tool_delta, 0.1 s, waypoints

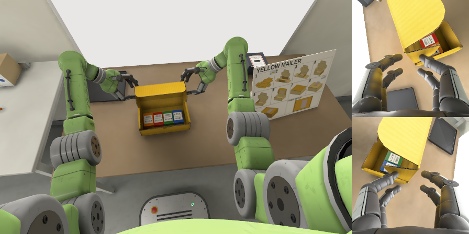R 57 614 514, -62 78 0, -42 -32 85, 47, tips 18 -32 146, 18 31 146, -18 30 147, -18 -30 147. L -196 612 484, 58 80 18, -22 36 -91, 34, tips 18 25 147, 18 -25 147, -18 -25 147, -18 25 147. Base. Camera 1531, 0 87 50, 100 0 0

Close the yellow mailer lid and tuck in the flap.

R508499506501500498465t500517496i500477494m500477493r500523493 L504500503500500502501t500500500i500498500m500499501r500501500 B500500500
